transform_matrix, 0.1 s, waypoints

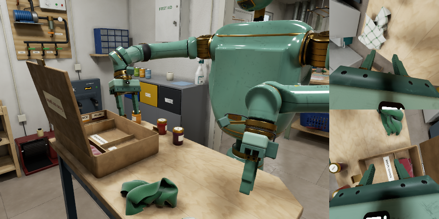R 512 -234 194, 12 41 -91, 99 -3 12, 54. L 505 236 127, 40 10 -91, -88 -23 -42, 47. Base. Camera 928 405 438, -65 -70 -30, -73 68 1
right matrix: -0.019 0.992 0.121 0.512 0.913 -0.033 0.408 -0.234 0.409 0.118 -0.905 0.194; gripper: 0.054
left matrix: 0.253 -0.880 0.403 0.505 -0.967 -0.232 0.100 0.236 0.005 -0.415 -0.910 0.127; gripper: 0.047
base: 0.000 0.000 0.000

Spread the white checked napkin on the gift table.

right matrix: -0.014 0.994 0.105 0.493 0.889 -0.036 0.456 -0.199 0.457 0.100 -0.884 0.201; gripper: 0.057
left matrix: 0.253 -0.816 0.519 0.504 -0.967 -0.217 0.129 0.227 0.007 -0.535 -0.845 0.113; gripper: 0.041
